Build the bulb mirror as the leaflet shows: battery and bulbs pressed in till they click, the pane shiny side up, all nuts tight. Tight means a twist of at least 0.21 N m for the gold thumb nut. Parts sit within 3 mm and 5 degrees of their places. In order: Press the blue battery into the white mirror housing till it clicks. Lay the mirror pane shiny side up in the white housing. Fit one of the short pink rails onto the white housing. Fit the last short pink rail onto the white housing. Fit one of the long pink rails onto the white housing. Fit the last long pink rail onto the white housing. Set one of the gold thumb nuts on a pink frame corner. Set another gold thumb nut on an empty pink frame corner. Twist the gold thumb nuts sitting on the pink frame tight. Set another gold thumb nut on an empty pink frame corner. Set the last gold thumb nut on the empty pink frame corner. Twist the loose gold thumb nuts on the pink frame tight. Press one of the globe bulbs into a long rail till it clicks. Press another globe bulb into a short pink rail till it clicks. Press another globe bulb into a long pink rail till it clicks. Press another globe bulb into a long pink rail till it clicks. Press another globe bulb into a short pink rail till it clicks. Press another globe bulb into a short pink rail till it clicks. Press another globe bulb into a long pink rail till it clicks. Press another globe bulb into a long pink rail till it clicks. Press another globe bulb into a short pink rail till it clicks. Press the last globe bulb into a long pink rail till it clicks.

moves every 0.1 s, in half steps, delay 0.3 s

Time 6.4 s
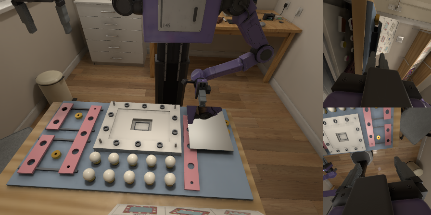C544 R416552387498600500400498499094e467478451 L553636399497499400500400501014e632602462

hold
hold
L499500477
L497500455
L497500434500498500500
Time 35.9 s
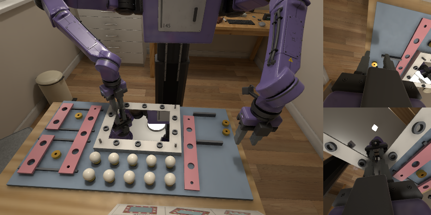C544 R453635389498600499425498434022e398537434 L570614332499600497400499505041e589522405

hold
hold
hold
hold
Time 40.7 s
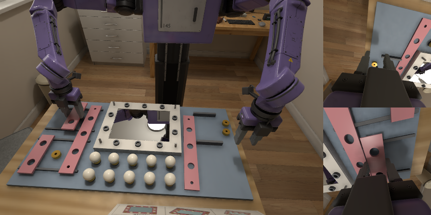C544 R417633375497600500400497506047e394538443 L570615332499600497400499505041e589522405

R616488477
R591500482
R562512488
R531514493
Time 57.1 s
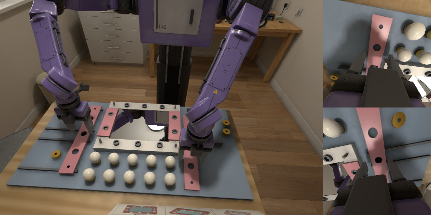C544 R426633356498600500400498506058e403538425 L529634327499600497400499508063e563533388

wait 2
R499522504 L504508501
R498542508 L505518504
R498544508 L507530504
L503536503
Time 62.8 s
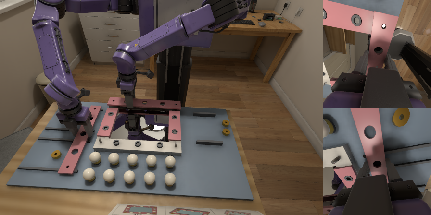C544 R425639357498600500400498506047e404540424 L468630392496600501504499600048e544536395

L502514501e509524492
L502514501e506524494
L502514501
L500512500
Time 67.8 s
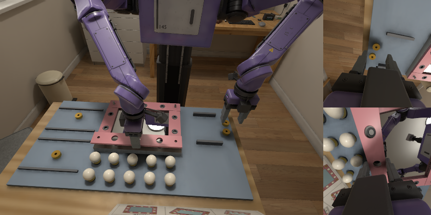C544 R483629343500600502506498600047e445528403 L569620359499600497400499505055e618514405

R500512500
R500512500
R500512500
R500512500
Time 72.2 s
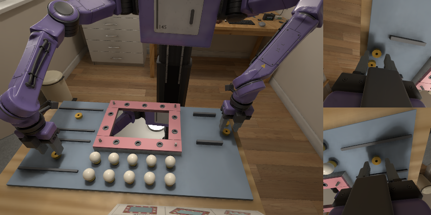C544 R408634334497600500400497506044e417550412 L570633359499600497400499505045e615520400

R506542502 L503540503
R501532502 L501528502e499518491
L501516502
hold
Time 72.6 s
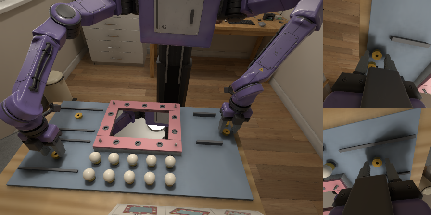C544 R408639334497600500400497506044e419553411 L570638359499600497400499505045e614522398

hold
hold
R500500500500500500476 L500500500500500500476
hold
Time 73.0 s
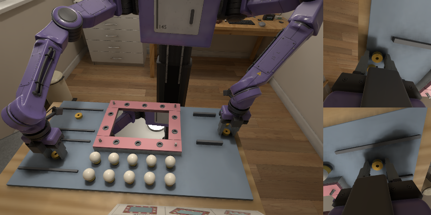C544 R408641334497600500400497506044e419554411 L570640360499600497400499505045e614524397

hold
hold
hold
L500498500500500500491
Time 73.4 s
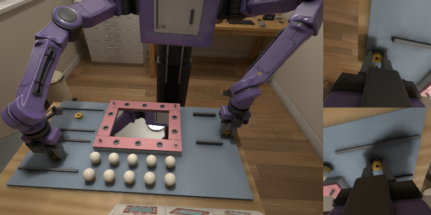C544 R408641334497600500400497506029e419554411 L570640360499600497400499505028e614524397

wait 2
R517490505500490500500 L492486498500496500500
R537480509500478500500 L480472492500490500500
R560466516500464500500 L446464479500472500500
R573456522501454498500e469458520 L415464470500454500500
R584452528501448498500 L391468460500440500500
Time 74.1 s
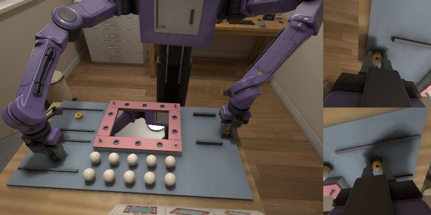C544 R409641335497600500400497504029e418553411 L570639359499600497400499504028e614523397

R587452529502444499500 L379472457499434502500e399494469
R587452529502444501500 L374472455499434502500e395498474
R590452527502444501500 L374472455499434502500e394506478
R590452527500446500500 L374472455499434502500e390508483
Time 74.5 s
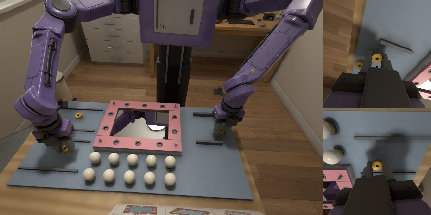C544 R421634338498600499402498479029e413545414 L558633355500600497402500479028e600520393

R588458527501446498500 L375472456498434501500e394510491
R573478522501456498500 L375472458498434501500e393516495
R557502518502466499500 L381478459498436499500e398526498
R538520512502478501500 L406492467500446500500e415532499
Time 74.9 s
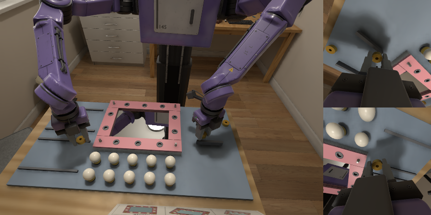C544 R434626342498600498413497451029e412540416 L538629348501600498416500445028e583521390

R527528506500486500500 L436508476499460502500
R516522503 L469514486499476502500
hold
hold
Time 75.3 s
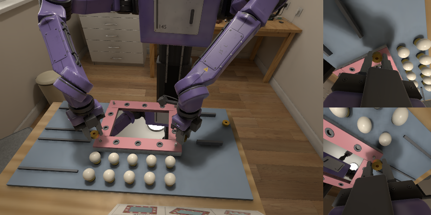C544 R443626344498600499424498435029e413540415 L520626342502600498440500420028e568525389

hold
hold
hold
hold
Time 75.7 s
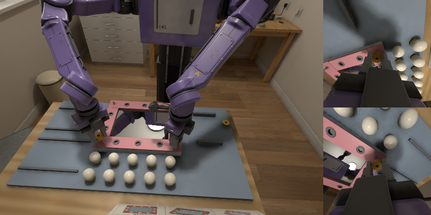C544 R445628344498600498425498434029e414541415 L517627341502600498446499416028e567527389

R501502498 L502500501
R501510498 L502508501
R501516498 L502516501
R501516498
L500510500
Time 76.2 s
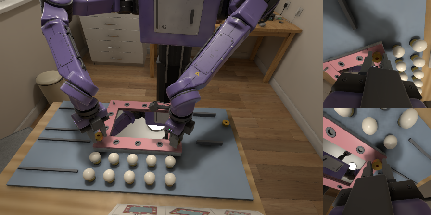C544 R445629344498600498425498434029e414541414 L517628341502600498446499416028e567527389

R500504500
hold
hold
R500506500 L500506500
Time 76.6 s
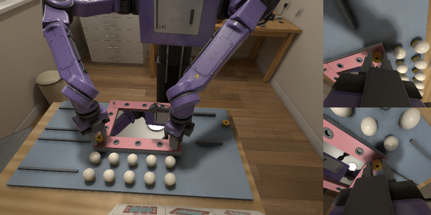C544 R445631344498600498425498434029e414542414 L517630341502600498446499416028e566528389

R501512502500504500500 L500512500500508500500
R501514502500526500500 L500512500500546500500
R501508502500552500500 L500506500500592500500e522522490
R499504502500574500500 L502504501500628500500
R500504500502584501500e507492496 L502504499500646500500
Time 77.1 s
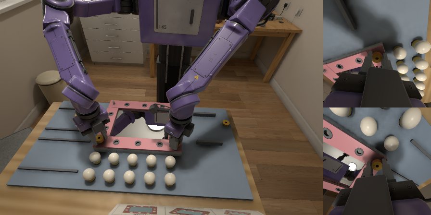C544 R445632344498600498423497436029e415542414 L517631341502600498441499419028e566529389

R502504501500586500500 L502502499500652500500
R502504501500586500500 L502502499500654500500e537534488
R502504501500586500500 L502502499500654500500
R500504500500586500500 L502502499500652500500e530536490
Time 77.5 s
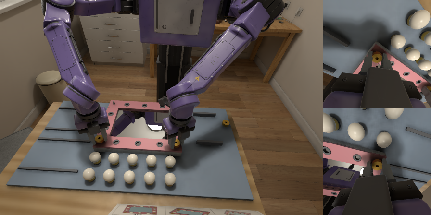C544 R445632345498600499404497473029e416540413 L517631340500600497402499480027e571533387

R500504500501586498500 L501502498500652500500
R500504500501586498500 L501502498500652500500e525534495
R500504500500586500500 L501502498500654500500
R500504500500588500500e510488495 L501502498500654500500e522538496
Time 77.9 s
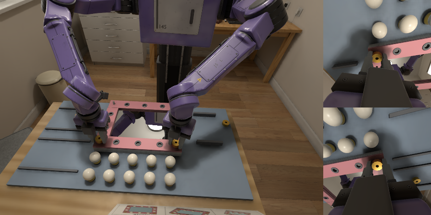C544 R446632346498600500402498520029e418538412 L516631339497600498420499559027e576538385

R500504500500588500500 L501502498500652500500
R501504498501588498500 L502502499500652500500
R501504498500586500500 L502502499500652500500e520534498
R501504498500586500500 L502502501498652499500
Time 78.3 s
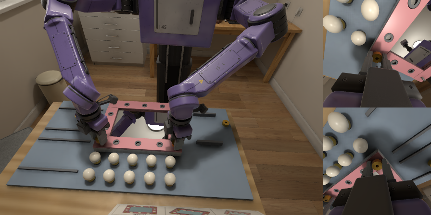C544 R447632346498600501422498563029e419535411 L515631339497600501491499600027e579543385

R501504498500586500500e514488494 L502502501500652500500
R501504498500588500500 L502502501500652500500
R499504498498588499500 L500502500500652500500e508528500
R499504498498586499500 L500502500500648500500
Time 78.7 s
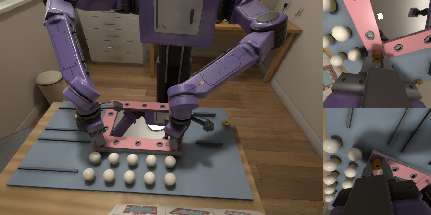C544 R448632346499600502459498591029e422532410 L515631340498600502569499573027e582548384

R499502498500574500500 L500502500500628500500e511526504
R499502498500558500500 L500502500500602500500
R499502498500536500500 L500502500500564500500
R499502498500518500515 L500502500500534500515
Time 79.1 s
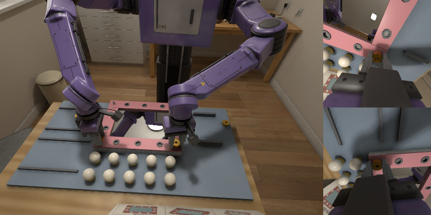C544 R449632345500600502505498600029e425530410 L515631341501600503600499500027e583552385

R499502498500508500507 L502502501500512500509
hold
R500500500
R500498500500492500500 L499498502500492500500
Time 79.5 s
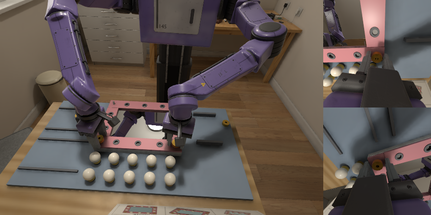C544 R449633344500600502520498598036e426529409 L515631341502600502596499472038e583554385

R500498500500450500500e486512506 L500498500500454500500
R500496500500402500500 L500496500500412500500
R499496502500364500500e464528514 L500496500500376500500e496480499
R499496502500346500500 L499496502500360500500
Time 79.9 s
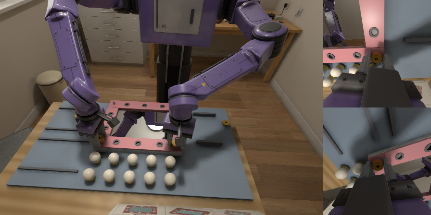C544 R449632344500600502515498599036e426529409 L515631341501600502597499477036e583553385

R499498502500342500500e467534513 L500498500500356500500e492478500
R500498500500340500500 L500500500500354500500
R500500500500340500500e474536511 L502502499500356500500
R500500500500340500500 L500500500500356500500
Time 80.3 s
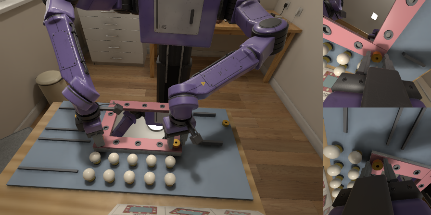C544 R447632346499600502441498580036e421534411 L515631341499600503589499546036e582550385

R500500500500342500500 L502500501500356500500e487474500
R499500502500342500500 L500498500500354500500
R499500502500342500500e483530509 L502500501500354500500e487474502
R500500500500340500500 L500500500500354500500
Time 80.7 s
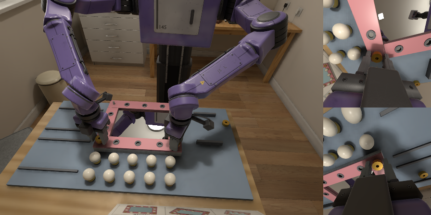C544 R446632345498600500400498505036e417539413 L515631340498600501528499596036e580545385

R500500500500340500500e485532508 L500500500500356500500e482476503
R500500500500340500500 L500500500500356500500
R500500500500340500500e489526507 L500500500500356500500
R500500500500340500500 L502500501500354500500
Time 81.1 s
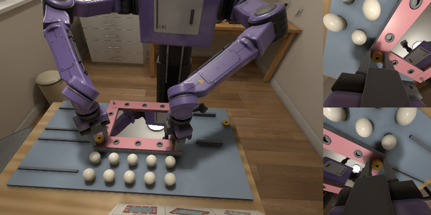C544 R445632344499600499433498426036e414543414 L516631339497600499450500587036e578541385

R500500500500340500500e491528508 L500498500499354502500e475468507
R500500500500340500500 L500498500499354502500
R500500500500340500500 L499498502500356500500e474474509
R502500501500340500500 L500498500500356500500
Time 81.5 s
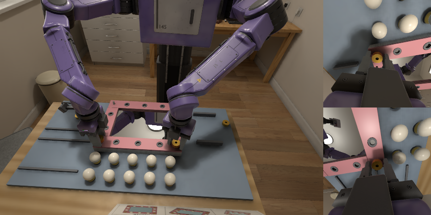C544 R446632342500600498515498401036e413547415 L517631339499600497403500524036e574536386

R502500501498342499500e494522505 L500498500500356500500
R502500501498342499500 L500498500500354500500
R500500500500342500500e494526506 L500498500500354500500e467476513
R498500499500340500500 L499500502500354500500
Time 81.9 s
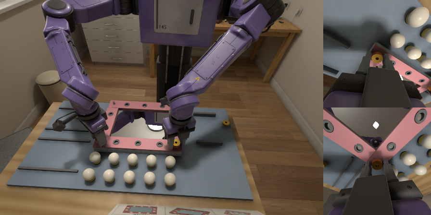C544 R447632341502600499586498449036e412551415 L517631340501600497415499447036e569531387

R500500500500340500500 L500500500499356502500
R500502500500348500500e496520507 L500500500500364500500
R500500500500388500500 L500498500500400500500
hold
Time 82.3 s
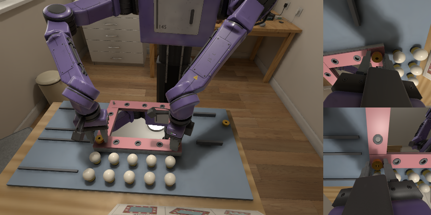C544 R449632343502600501594498534036e411554416 L517631341503600499480499402036e563527390

hold
hold
hold
L500500500498500499500
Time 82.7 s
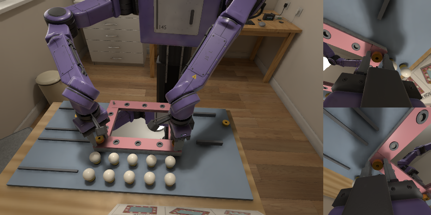C544 R449632344501600502567498574036e411556417 L516631341503600500524499403036e560526391

L500500500
hold
L500500500500500500500
R502500501500500500484 L500500500500500500484
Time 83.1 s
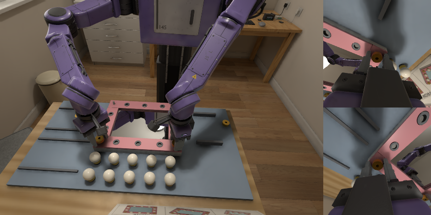C544 R449632344501600502567498574036e411556417 L517631341503600500524499403036e559525392

hold
hold
hold
R498500499500526500500 L502500501500524500500
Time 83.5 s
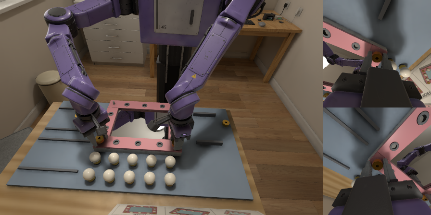C544 R449632344501600502567498574028e411556417 L517631341503600499524499403029e559525392

R498500499500570500492 L500500500500564500500e522510488
R500500500500614500500e500488500 L500502500500604500500
R500500500500642500500 L500502500502628501500
R500500500500652500500 L500502500502638501500
R500500500500654500500e501482498 L500502500502640501500
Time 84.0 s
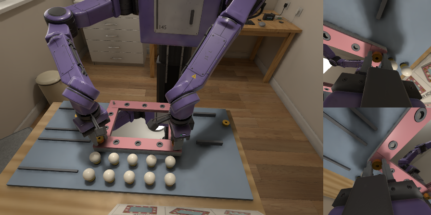C544 R449632343502600502580498560028e411555416 L517631341503600499506499400029e562526390

R500500500500654500500 L500502500500640500500
R500500500500654500500 L502502501500640500500e538530484
R500500500500654500500e503482497 L502502501500640500500
R500500500500654500500 L500502500501640498500
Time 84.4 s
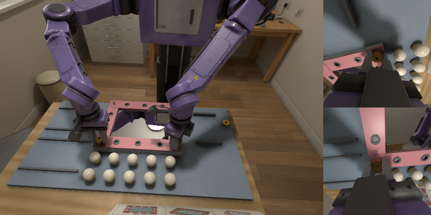C544 R448632342502600500598498482028e412552416 L517631340502600497436499423029e567530388

R500500500500654500500 L500502500501640498500
R501500498500654500500e509476492 L500502500501638498500
R501500498500654500500 L502502501501638498500e526534491
R501500498500654500500 L502502501501638498500
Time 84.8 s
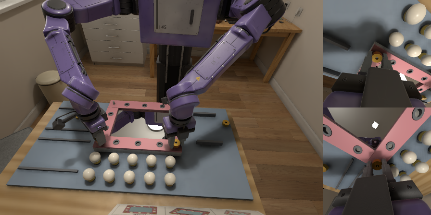C544 R446632342501600498551498414028e412549415 L517631339499600497401499490029e573534386

R501500498500654500500e511478491 L502502501500640500500
R501500498500654500500 L502502501500640500500
R501500498500654500500e511480493 L502502501500640500500
R501500498500654500500 L502502501501640498500
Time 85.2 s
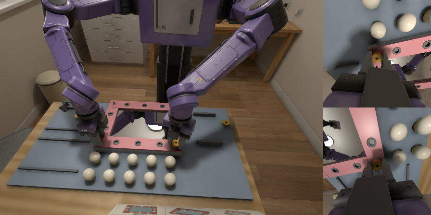C544 R445632343499600498469498405028e414545414 L516631339498600498421500562029e577539385

R501500498500654500500 L502502501501640498500e514534496
R501500498500654500500e515474492 L502502501501640498500
R501500498500654500500 L502502501501640498500
R499500498500654500500 L501502502500640500500
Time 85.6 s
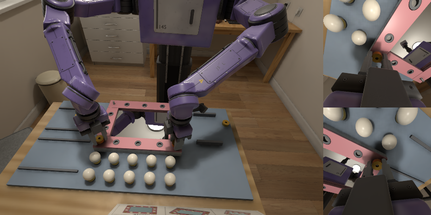C544 R445632345498600499408498461028e416541413 L515631339497600500487500599029e580544385

R499500498500654500500e522472490 L501502502500640500500
R499500498500654500500 L501502502500640500500
R501500498499654502500e523474492 L501502502500640500500e510530501
R500500500499654502500 L501502502501640498500
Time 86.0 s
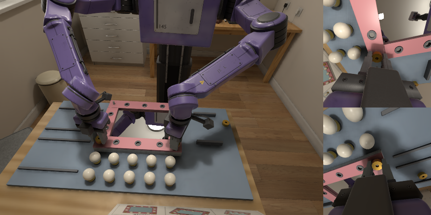C544 R446632346498600501410498544028e419536412 L515631340498600502560500580029e582548385

R500500500499640502500 L501502502501628498500
R501500498500618500500 L502502501501608498500e502524501
R501500498500584500500 L502502501501576498500
R501500498500548500500
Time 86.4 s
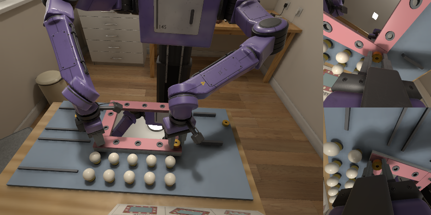C544 R448632345500600502474498597027e423531410 L515631341500600502599500515029e583552385

R501500498500520500514 L502502501500518500515
R501500498500506500509 L502502501500506500507
hold
hold
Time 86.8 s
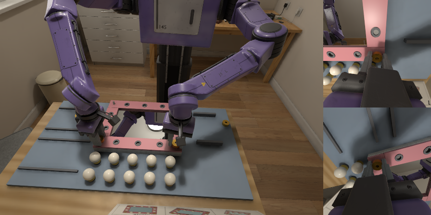C544 R449632345501600502520498598027e426529409 L515631341501600502596499473029e584555385

R499500502500472500500e489508503 L499498502501474498500
R499500502500426500500 L499498502500432500500
R500500500500380500500e470528510 L499500502500390500500e492480498
R500500500500352500500 L500502500500366500500
